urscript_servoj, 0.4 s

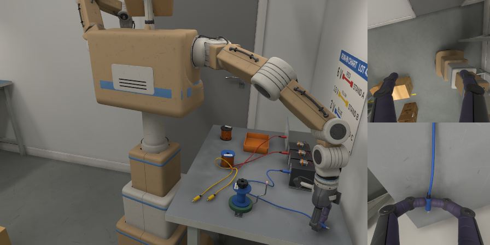R joints 94 132 -139 62 -43 15 48, -177 -697 10, -3 -7 -100, 94 -33 0, 5, tips 0 -12 128, 0 10 128. L joints -22 145 21 113 -55 39 -122, 341 374 324, 0 0 -100, 0 -100 0, 126, tips 0 75 146, 0 -74 147. Torso joints 604. Base. Camera -893 -613 604, 82 42 -39, 45 -89 -1
servoj([1.6326, 2.3081, -2.4310, 1.0814, -0.7524, 0.2600, 0.8385]) # right
rq_move(244) # right
set_thumb([0.000, -0.012, 0.128]) # right
set_index([0.000, 0.010, 0.128]) # right
servoj([-0.3786, 2.5263, 0.3684, 1.9794, -0.9592, 0.6849, -2.1342]) # left
rq_move(0) # left
set_thumb([0.000, 0.075, 0.146]) # left
set_index([0.000, -0.074, 0.147]) # left
set_torso([0.604])
set_base([0.000, 0.000, 0.0000])

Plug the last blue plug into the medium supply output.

servoj([1.3527, 2.4811, -2.1300, 1.6655, -0.8547, 0.1088, 0.9760]) # right
rq_move(255) # right
set_thumb([0.000, 0.002, 0.120]) # right
set_index([0.000, -0.011, 0.115]) # right
servoj([-0.3800, 2.5258, 0.3686, 1.9798, -0.9585, 0.6837, -2.1335]) # left
set_base([0.000, 0.000, 0.0001])
